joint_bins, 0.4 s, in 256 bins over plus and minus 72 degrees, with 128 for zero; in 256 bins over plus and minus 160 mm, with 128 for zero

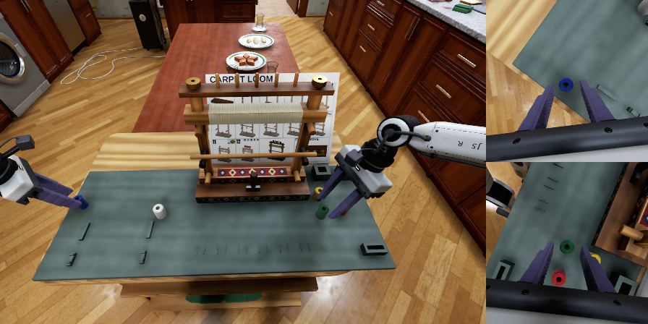R joints 81 50 -106 86 -75 62 103, 470 -235 68, -9 30 -95, 96 29 0, 52. L joints 76 72 -101 74 -73 53 -49, 492 485 68, 22 -21 -95, -69 -73 0, 52. Torso joints 406. Base. Head 0 49. Camera 148 0 612, 66 0 -75, 0 -100 0

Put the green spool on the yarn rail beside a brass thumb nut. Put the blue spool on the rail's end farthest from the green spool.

122 124 127 124 126 122 128 103 121 122 128 122 130 122 126 103 128 128 128 128 128 128
